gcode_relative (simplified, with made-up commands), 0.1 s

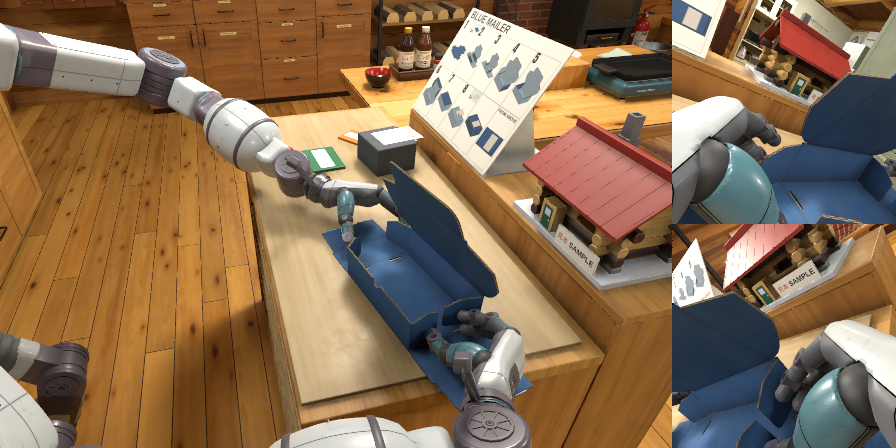R 846 -300 821, -17 91 -37, 98 18 0, 42, tips 21 27 153, 30 89 154, 6 90 154. L 821 -34 813, 9 -90 -44, -98 0 -20, 100, tips 28 1 155, 31 -137 150, 6 -102 154. Base. Camera 538 -760 1388, 21 79 -57, 96 -26 -1

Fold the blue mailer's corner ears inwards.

T1 G91 G1 X-0.4 Y2.5 Z0.0 A0.0 B0.0 C0.0 S42.4
T2 G91 G1 X0.0 Y0.0 Z0.0 A0.0 B0.0 C0.0 S99.3
